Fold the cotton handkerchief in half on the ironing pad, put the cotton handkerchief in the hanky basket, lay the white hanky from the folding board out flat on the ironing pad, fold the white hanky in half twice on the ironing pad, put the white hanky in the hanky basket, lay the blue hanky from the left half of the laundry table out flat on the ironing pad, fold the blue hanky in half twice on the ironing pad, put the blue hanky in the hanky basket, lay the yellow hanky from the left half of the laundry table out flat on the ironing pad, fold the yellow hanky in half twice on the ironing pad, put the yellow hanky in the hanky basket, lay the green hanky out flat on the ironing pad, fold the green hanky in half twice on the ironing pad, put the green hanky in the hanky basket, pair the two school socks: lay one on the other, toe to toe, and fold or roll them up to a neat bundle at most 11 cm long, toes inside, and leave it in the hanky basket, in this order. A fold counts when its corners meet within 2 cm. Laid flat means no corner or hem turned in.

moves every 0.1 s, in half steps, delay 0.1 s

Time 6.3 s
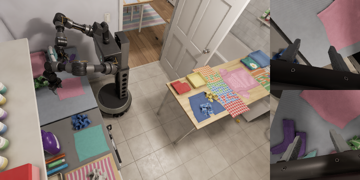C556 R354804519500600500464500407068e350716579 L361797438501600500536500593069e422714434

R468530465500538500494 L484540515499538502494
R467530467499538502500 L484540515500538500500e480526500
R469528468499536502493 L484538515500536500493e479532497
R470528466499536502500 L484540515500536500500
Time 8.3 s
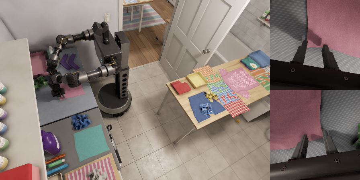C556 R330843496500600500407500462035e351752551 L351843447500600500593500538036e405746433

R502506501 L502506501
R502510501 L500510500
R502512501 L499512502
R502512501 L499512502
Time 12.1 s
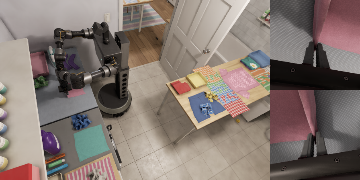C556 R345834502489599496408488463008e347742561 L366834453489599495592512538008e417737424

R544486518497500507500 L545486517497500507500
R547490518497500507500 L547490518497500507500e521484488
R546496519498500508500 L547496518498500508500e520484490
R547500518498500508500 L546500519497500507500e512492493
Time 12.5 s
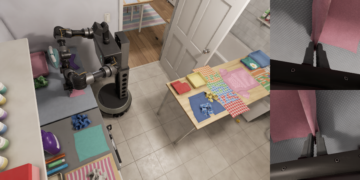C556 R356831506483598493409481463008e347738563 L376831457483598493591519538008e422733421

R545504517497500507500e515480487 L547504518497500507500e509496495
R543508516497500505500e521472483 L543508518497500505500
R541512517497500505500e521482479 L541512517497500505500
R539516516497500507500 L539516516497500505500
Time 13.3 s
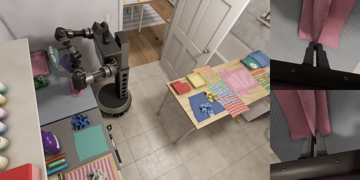C556 R370836512474596490411472464008e353736555 L391836463473596489589529537008e421735421

R517524506497500505500 L517526506497500505500
R515524507497500505500 L515524507497500505500
R511524505 L511522505498500504500
R509522504498500504500 L509520504498500504500
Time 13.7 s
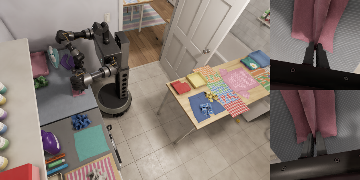C556 R374841513470595488412467464008e355739550 L395841464470594487587533536008e417739423

L504512502
R502504501
hold
hold
L500500500
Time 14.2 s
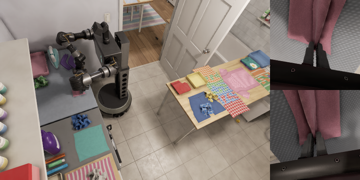C556 R375843514469594487413466465008e356742548 L395843464469594487587534536008e415742424

hold
R502500501502500496503 L502500501502500496503
R505500503504500491500 L505500503505500489500
R509500504507500485514 L509500504507500485514
R511500505508500482500 L509500504506500483500
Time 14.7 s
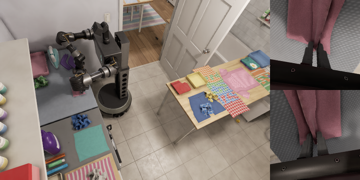C556 R375843514471595488412469464011e355742549 L396843464472595488588531536011e416742422

R509500504507500481511 L511500505507500481511
R509500504507500481500 L511498505508500482500
R511498505508500482511 L511498505508500482511
R511498505508500482500 L510498502508500482500
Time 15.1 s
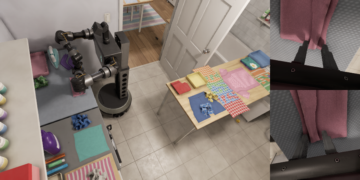C556 R377843515484598493409482463033e351743554 L398843465484598493591517538033e419742420

R509498504505500485500 L507500503507500485500
R504500502 L504500502
Le498494504
hold
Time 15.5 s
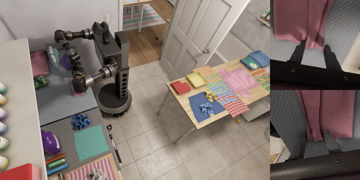C556 R379843515494600497408493463044e348744557 L400843466493600497592507538044e421742419

hold
R500502500503500495500 L498502499503500495500
R499504502506500487500 L496504498506500487500
R497506501508500484500 L495506497506500483500
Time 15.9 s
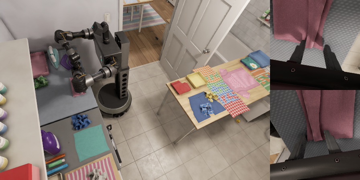C556 R379843515495600498407494462044e348744557 L400843466495600498592506538044e420741419

R499506502505500485500 L495506497505500485500
R504504502504500491500 L502504501504500491500
R509502504 L509502504
R515500505 L515500505
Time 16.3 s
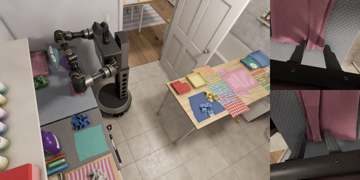C556 R379845516505600502407505462044e346747559 L399845465505600502592495538044e420742419

R516498508 L517500506
R516500508 L516500508
R515500507 L515500507
R516500508 L514498507
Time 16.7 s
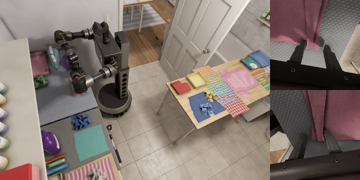C556 R382844517504600502407505462044e346747559 L402845466505600502592495538044e421742418

R516500508 L516498508
R516500508 L516500508
R515500507 L516500508
R515500507 L515500507
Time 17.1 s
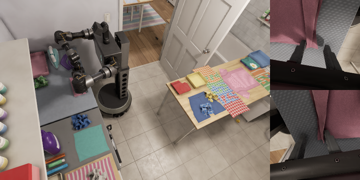C556 R385845518504600502407505462044e347747558 L405844468505600502592495538044e421743418

R513500506e504494495 L514500504
R509500504
L504500502
hold
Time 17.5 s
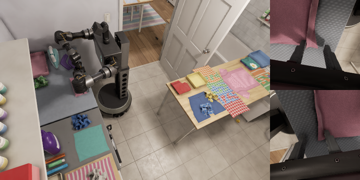C556 R388845519505600502407505462044e348746557 L408844469505600502592495538044e421743418

hold
hold
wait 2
L505498503
R500498500 L509496504
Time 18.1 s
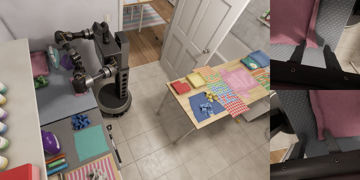C556 R388845519505600502407505462044e348746557 L408844469505600502592495538044e420743418

L513494506
R500496500 L514494504501500498500
R500494500 L514494504503500493500
R500490500 L513494506506500487500
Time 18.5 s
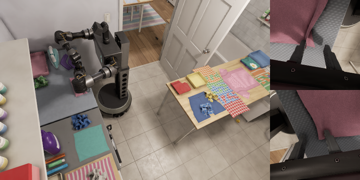C556 R387844519505600502407505462044e348746557 L410844470505600502592494538044e421742418

R500488500 L511492505
R500486500 L509490504
hold
hold
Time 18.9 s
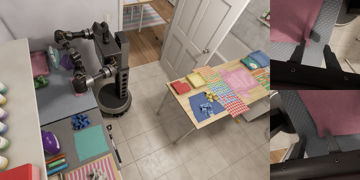C556 R387842519505600502407505462044e348744558 L412842471511599505592488538044e422741418

hold
L500500500501500498500
Le497492505
hold
